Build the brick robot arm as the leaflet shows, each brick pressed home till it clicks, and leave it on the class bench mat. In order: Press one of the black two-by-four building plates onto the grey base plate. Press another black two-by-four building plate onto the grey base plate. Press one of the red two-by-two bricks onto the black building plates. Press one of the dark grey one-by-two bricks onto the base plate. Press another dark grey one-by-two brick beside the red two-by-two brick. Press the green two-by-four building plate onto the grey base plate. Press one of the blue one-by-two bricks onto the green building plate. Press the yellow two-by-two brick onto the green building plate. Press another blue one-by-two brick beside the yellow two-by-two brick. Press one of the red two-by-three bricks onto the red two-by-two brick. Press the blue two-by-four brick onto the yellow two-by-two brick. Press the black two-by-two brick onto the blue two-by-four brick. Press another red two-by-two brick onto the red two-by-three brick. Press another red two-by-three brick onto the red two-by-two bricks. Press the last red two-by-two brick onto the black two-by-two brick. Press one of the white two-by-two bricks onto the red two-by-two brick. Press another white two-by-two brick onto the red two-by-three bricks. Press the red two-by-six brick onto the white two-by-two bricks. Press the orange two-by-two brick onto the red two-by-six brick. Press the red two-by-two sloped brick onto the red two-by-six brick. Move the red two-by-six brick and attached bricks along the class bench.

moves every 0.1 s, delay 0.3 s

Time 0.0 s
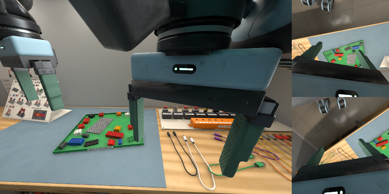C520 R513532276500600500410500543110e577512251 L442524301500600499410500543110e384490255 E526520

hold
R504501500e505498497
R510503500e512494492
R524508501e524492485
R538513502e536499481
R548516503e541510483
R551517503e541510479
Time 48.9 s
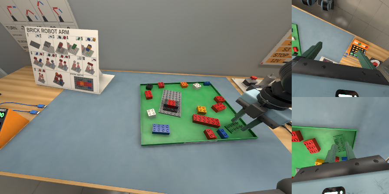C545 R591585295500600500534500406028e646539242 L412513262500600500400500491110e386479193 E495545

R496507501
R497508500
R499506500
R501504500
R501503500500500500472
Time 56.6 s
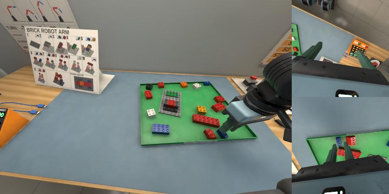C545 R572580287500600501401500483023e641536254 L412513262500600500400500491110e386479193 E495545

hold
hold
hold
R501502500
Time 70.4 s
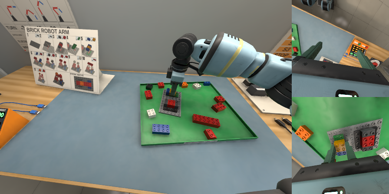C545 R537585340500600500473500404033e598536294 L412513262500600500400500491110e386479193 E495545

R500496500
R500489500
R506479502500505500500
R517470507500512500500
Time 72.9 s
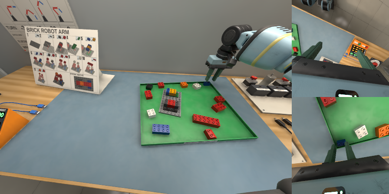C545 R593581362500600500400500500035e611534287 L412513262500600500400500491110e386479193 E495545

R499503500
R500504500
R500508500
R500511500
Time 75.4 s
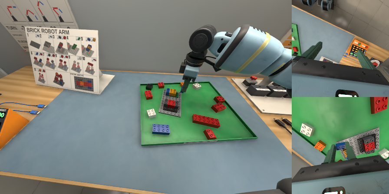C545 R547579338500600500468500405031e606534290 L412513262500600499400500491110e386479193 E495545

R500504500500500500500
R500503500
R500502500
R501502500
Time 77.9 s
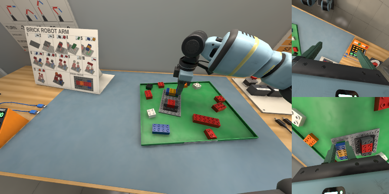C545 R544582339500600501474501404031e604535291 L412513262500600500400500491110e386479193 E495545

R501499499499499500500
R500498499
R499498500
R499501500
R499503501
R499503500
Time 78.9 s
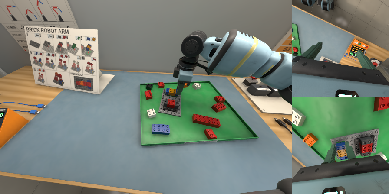C545 R543582339500600500475500403031e604535291 L412513262500600500400500491110e386479193 E495545

hold
R500505500
R500501500
hold
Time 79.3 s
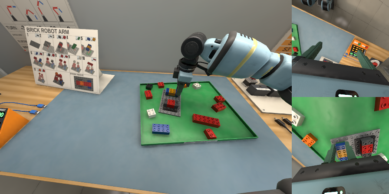C545 R543583339500600501474501403031e604536291 L412513262500600500400500491110e386479193 E495545

hold
hold
R500501500500500500510
R500501500500500500507
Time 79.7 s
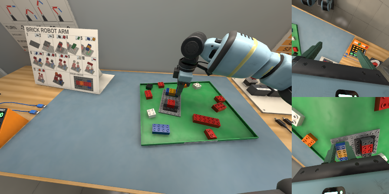C545 R543583338500600500475500403030e604536291 L412513262500600500400500491110e386479193 E495545

hold
hold
R500496500
R500489500
R494485500500498500520
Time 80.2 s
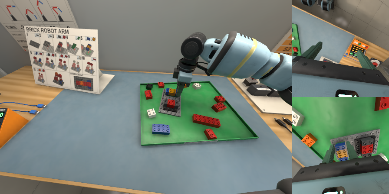C545 R543584338500600500475500403037e604536291 L412513262500600500400500491110e386479193 E495545

R484485500500494500500e487489505
R469489500499489500500
R455495500500484500500
R446500499500481500500
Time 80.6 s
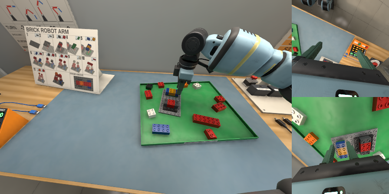C545 R541579338500600500477500403046e601533292 L412513262500600500400500491110e386479193 E495545

R443500499500479500500e452497512
R448501500500481500500e453495509
R457502500501485500500
R471506500501490500500
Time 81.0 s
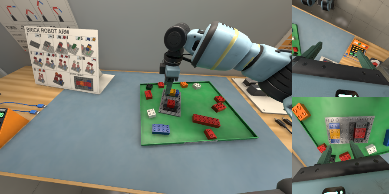C545 R522577338500600499502499400057e583532298 L412513262500600499400500491110e386479193 E495545

R487509500501495500500
R497509500
R500506500
R500503500
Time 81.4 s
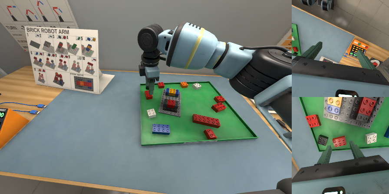C545 R505579338500600500522500402057e571532299 L412513262500600499400500491110e386479193 E495545

R500502500
hold
hold
hold
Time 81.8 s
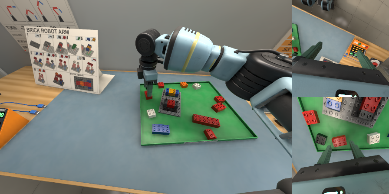C545 R505581338500600500522500402057e571533300 L412513262500600500400500491110e386479193 E495545

R502502501
R503503502499499500500
R503505502
R501506501500500500500
R501511501
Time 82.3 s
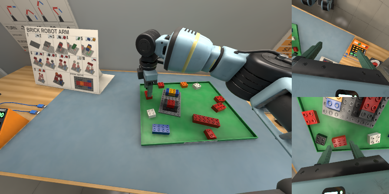C545 R506582339500600500522500402057e572534300 L412513262500600500400500491110e386479193 E495545

R500514501
R500511500
R500506500500500500460
R500502500500500500460
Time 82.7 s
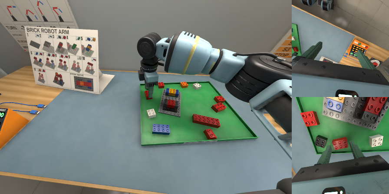C545 R506586339500600500523500403057e572536300 L412513262500600500400500491110e386479193 E495545

R500501500500500500460
R500500500500500500490
R501499499500500500490
R504493497500502500490
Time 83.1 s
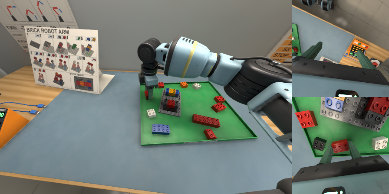C545 R506588339500600500523500403047e572537300 L412513262500600500400500491110e386479193 E495545

R509484492500506500500
R521473483500512500500
R534468474500518500500e541482492
R541477469500521500500e549487488
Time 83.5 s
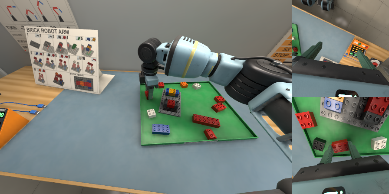C545 R507586338500600500520500402046e575536299 L412513262500600499400500491110e386479193 E495545

R543490467499522500500e550496485
R537498471498519500500e540500486
R528501478499515500500e529500488
R515502487499509500500
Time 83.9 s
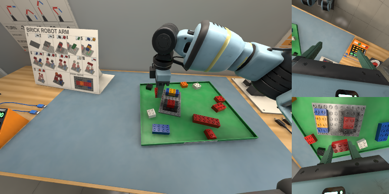C545 R522575327500600501493501400046e594531295 L412513262500600500400500491110e386479193 E495545

R505503495499504500500
R500504499
R499504500
R499503500
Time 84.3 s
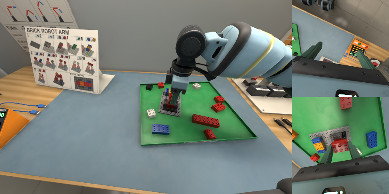C545 R532576319500600500475500403046e603532291 L412513262500600500400500491110e386479193 E495545

R500503500
hold
hold
hold
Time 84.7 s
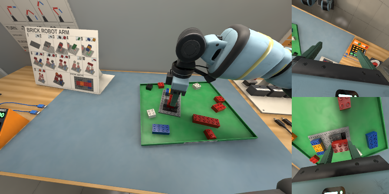C545 R532577319500600500474500403046e603532291 L412513262500600500400500491110e386479193 E495545

R500502500
R499504501
R498505501
R498504501
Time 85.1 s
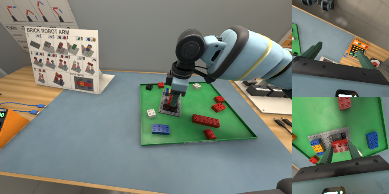C545 R532578319500600500474500403046e603533291 L412513262500600500400500491110e386479193 E495545

R498503500
R499503500
hold
R500503501
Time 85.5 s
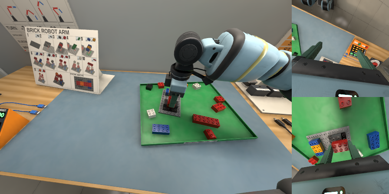C545 R531579319500600500474500403046e602533292 L412513262500600500400500491110e386479193 E495545

R500508501
R500512500
R501513500
hold
R501507500
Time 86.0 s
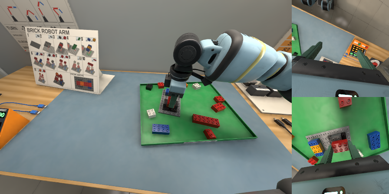C545 R531580320500600500474500403047e602534292 L412513262500600500400500491110e386479193 E495545

R501503500
R500502500
hold
hold
R501501500500500500510
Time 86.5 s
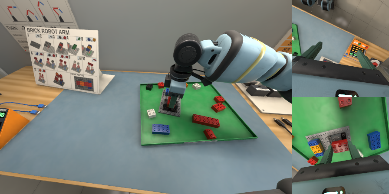C545 R531580319500600500474500403046e602534292 L412514262500600499400500491110e386479193 E495545

R501501500500500500507
hold
hold
R500496500
R500490500
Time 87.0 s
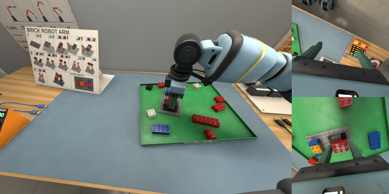C545 R531580319500600500474500403053e602534292 L412513262500600500400500491110e386479193 E495545

R499485499500501500500
R498483497500504500500
R496486493500511500520e497489500
R493494487500519500500e497490500
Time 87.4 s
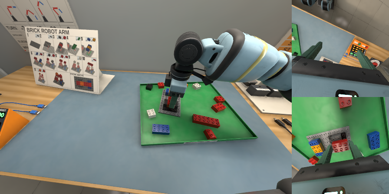C545 R531578319500600500474500403053e602533292 L412513262500600500400500491110e386479193 E495545

R491499482500526500500
R490500479500530500500
R489500479500531500500
R489500479500531500500
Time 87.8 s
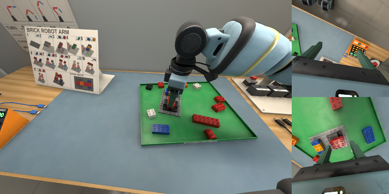C545 R529573315500600500454500411073e601529292 L412513262500600499400500491110e386479193 E495545

R489500478499531501500
R489501478499531501500e494492501
R489501479500531500500
R489500479500531500500
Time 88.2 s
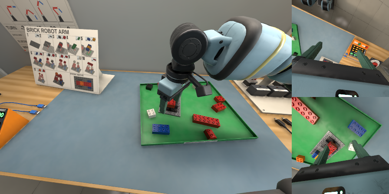C545 R524573306500600501419501441073e599527292 L412513262500600500400500491110e386479193 E495545

R490500480500530500500
R491500483500526500500
R493504487500519500500
R497512493499510501500
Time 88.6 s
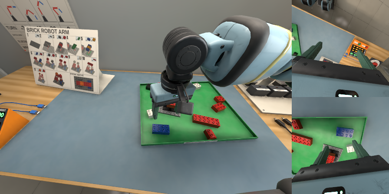C545 R519573296500600500401500484073e595524293 L412513262500600500400500491110e386479193 E495545

R499517498499503501500
R500518500500501500500
R500514500
R500508500
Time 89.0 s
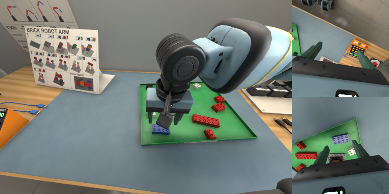C545 R517576292500600500400500508073e594525294 L412513262500600500400500491110e386479193 E495545

R500503500
hold
hold
R500501500
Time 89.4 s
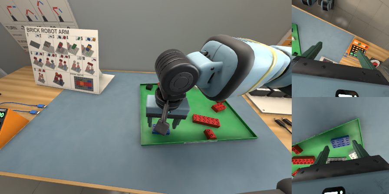C545 R517581292500600500400500508073e594527294 L412513262500600500400500491110e386479193 E495545

Re501496499
R500500500
hold
R500503500
R499506499
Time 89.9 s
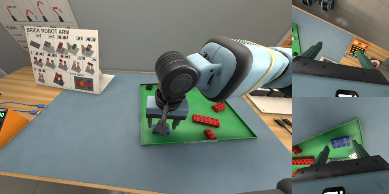C545 R517583292500600500400500508073e594527294 L412514262500600500400500491110e386479193 E495545

R499510499
R499512500
R500511500
R500508500
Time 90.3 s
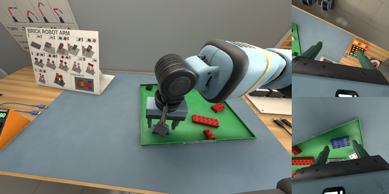C545 R517585292500600500400500508073e594529295 L412514263500600499400500491110e386479193 E495545

R500504500500500500460
R500501500500500500460
R500500500500500500460
R500500500500500500490
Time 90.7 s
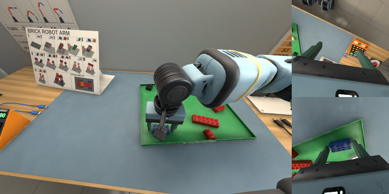C545 R517589292500600500400500508072e593531295 L412514263500600500400500491110e386479193 E495545

R500496501500500500490
R501489503500500500490
R505477513500501500500
R512464530500503500500
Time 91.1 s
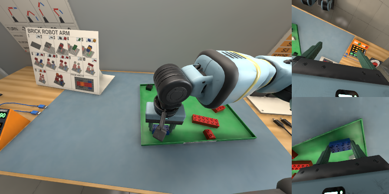C545 R517588292500600500400500508063e593531295 L412514263500600500400500491110e386479193 E495545

R519462546500505500500
R523469557500507500500e511488493
R525481562500507500500e506493496
R525491561501507500500e502499499
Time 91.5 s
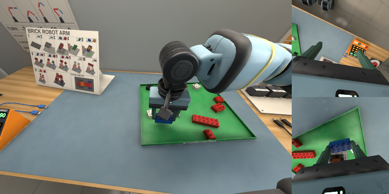C545 R521575304500600500401500512062e597526293 L412514263500600500400500491110e386480193 E495545

R524502555501507500500e500504501
R520511546501505500500
R513517533501503499500
R506519519
